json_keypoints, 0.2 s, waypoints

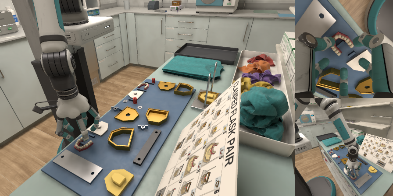R 346 -417 72, 0 0 -100, 26 96 0, 65, tips 0 -41 147, 39 -12 146, 24 33 147, -24 32 146, -39 -13 147. Base. Camera 739 -759 496, -31 78 -54, 94 35 -4
{"arm": {"points": [346.3, -417.0, 191.6, 335.1, -458.1, 71.6, 357.4, -376.0, 71.5], "thumb": [0.0, -40.6, 146.5], "index": [38.8, -12.4, 146.3], "middle": [24.1, 33.0, 146.6], "ring": [-23.7, 32.4, 146.2], "little": [-38.6, -12.5, 146.9]}, "base": [0.0, 0.0, 0.000]}

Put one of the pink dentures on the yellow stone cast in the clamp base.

{"arm": {"points": [346.2, -419.7, 180.7, 334.4, -462.3, 60.7, 357.9, -377.1, 60.7], "thumb": [0.0, -42.6, 146.5], "index": [40.8, -13.4, 146.3], "middle": [24.4, 33.3, 146.6], "ring": [-24.7, 34.4, 146.2], "little": [-40.6, -13.5, 146.9]}}
